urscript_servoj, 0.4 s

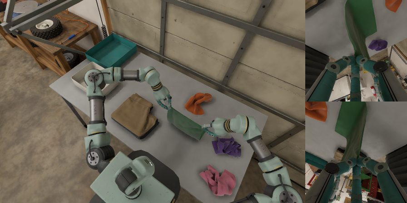R joints 109 44 -92 100 -83 83 32, 494 -106 1104, 3 53 -85, -100 0 -3, 1, tips 0 -7 148, 7 5 147, -8 6 149. L joints 123 45 -116 101 -66 70 23, 495 136 1093, 3 -53 -85, 100 0 3, 1, tips 0 8 149, 6 -5 149, -7 -6 149. Torso joints 348. Base. Camera 1 -114 1959, 45 33 -83, 59 -81 0
servoj([1.8947, 0.7614, -1.6126, 1.7526, -1.4429, 1.4453, 0.5498]) # right
rq_move(254) # right
set_thumb([0.000, -0.007, 0.148]) # right
set_index([0.007, 0.005, 0.147]) # right
set_middle([-0.008, 0.006, 0.149]) # right
servoj([2.1421, 0.7773, -2.0245, 1.7547, -1.1476, 1.2265, 0.3971]) # left
rq_move(254) # left
set_thumb([0.000, 0.008, 0.149]) # left
set_index([0.006, -0.005, 0.149]) # left
set_middle([-0.007, -0.006, 0.149]) # left
set_torso([0.348])
set_base([0.000, 0.000, 0.0000])

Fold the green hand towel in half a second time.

servoj([1.8631, 0.7939, -1.6384, 1.9077, -1.4899, 1.4008, 0.6802]) # right
rq_move(255) # right
set_thumb([0.000, 0.005, 0.142]) # right
set_index([-0.005, -0.003, 0.140]) # right
set_middle([0.009, -0.005, 0.138]) # right
servoj([2.1370, 0.8036, -2.0648, 1.9009, -1.2038, 1.1605, 0.5239]) # left
rq_move(250) # left
set_thumb([0.000, -0.006, 0.142]) # left
set_index([-0.010, 0.006, 0.138]) # left
set_middle([0.010, 0.006, 0.139]) # left
set_base([0.000, 0.000, 0.0001])
